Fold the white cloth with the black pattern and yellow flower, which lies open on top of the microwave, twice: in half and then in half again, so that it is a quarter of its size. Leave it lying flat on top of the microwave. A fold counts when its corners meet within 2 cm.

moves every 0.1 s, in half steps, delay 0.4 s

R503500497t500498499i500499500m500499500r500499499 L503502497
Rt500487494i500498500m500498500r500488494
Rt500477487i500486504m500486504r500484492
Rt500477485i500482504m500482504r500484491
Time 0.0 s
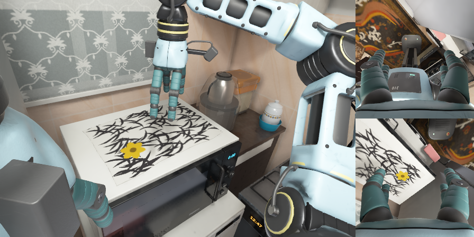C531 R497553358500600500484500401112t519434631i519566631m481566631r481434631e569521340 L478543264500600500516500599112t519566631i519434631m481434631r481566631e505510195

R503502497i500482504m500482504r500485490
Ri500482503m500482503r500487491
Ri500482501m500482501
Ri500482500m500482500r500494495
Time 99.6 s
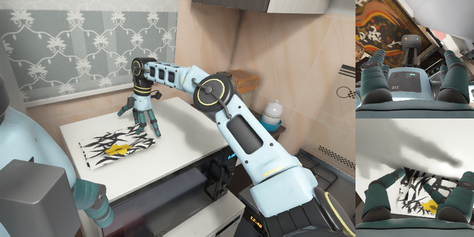C531 R470609411488599493572504431103t519473631i519593615m481527631r481408615e526552356 L478543264500600500516500599112t519566631i519434631m481434631r481566631e505511195

Rm500493501
R505504497500500500500m500492501
Rm500492501
Rm500491500
Rm500491499
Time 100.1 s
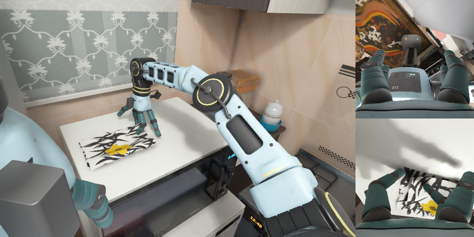C531 R470609411489599494573504432103t519473631i519593615m481526631r481408615e526551356 L478543264500600500516500599112t519566631i519434631m481434631r481566631e505511195

hold
R503504497
hold
hold
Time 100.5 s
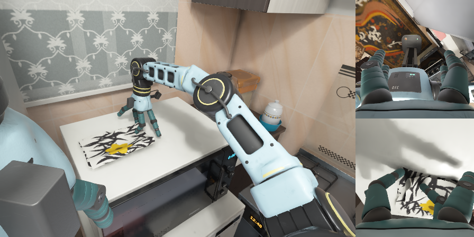C531 R470609411489599494573504432103t519473631i519593615m481517632r481408615e526551356 L478543264500600500516500599112t519566631i519434631m481434631r481566631e505511195

hold
R505500497492500507500m500499500
R507496497485500513500
R507486497
R505474497
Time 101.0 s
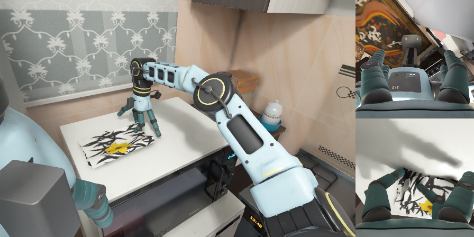C531 R470609411489599494573504432103t519473631i519593615m481512631r481408615e526551356 L478543264500600500516500599112t519566631i519434631m481434631r481566631e505511195

R503458495502500498500
R498444489511500494500
R479434473519500490500
R464434459521502488500
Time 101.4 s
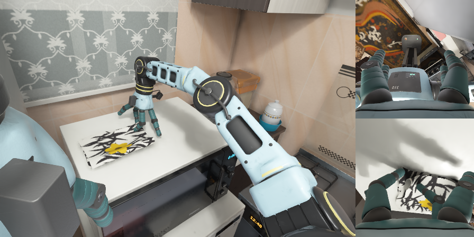C531 R470608411484598489573504431103t519473631i519593615m481511631r481408615e527553357 L478543264500600500516500599112t519566631i519434631m481434631r481566631e505511195

R465450464516502491500
hold
R494490489
hold
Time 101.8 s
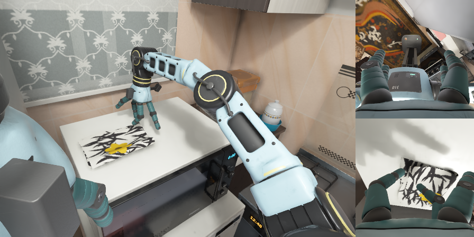C531 R468600410487599494573505432103t519473631i519593615m481511631r481408615e526549355 L478543264500600500516500599112t519566631i519434631m481434631r481566631e505511194

hold
hold
hold
hold
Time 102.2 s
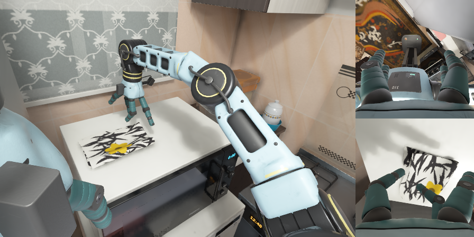C531 R464595406490600500572507431103t519473631i519593615m481511631r481408615e524544352 L478543264500600500516500599112t519566631i519434631m481434631r481566631e505511195

R502500492
R501500494
R501500494
hold
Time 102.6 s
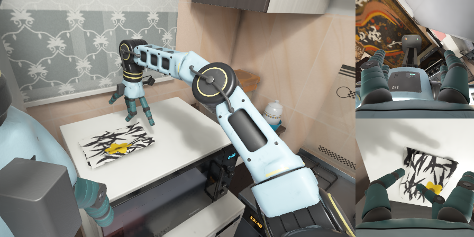C531 R464595406490600500572507431103t519473631i519593615m481511631r481408615e524544352 L478543264500600500516500599112t519566631i519434631m481434631r481566631e505511195

hold
hold
Rt500498500i500494505m500509500
Ri500487510
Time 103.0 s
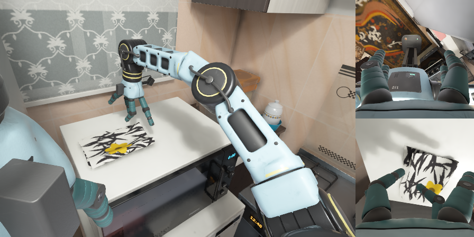C531 R464595406490600500572507431103t519473631i519593615m481511631r481408615e524544352 L478543264500600500516500599112t519566631i519434631m481434631r481566631e505511195

Ri500488509m500509500
Ri500484510m500510500
Ri500484509m500510500
Ri500483508
Ri500483507
Ri500484506
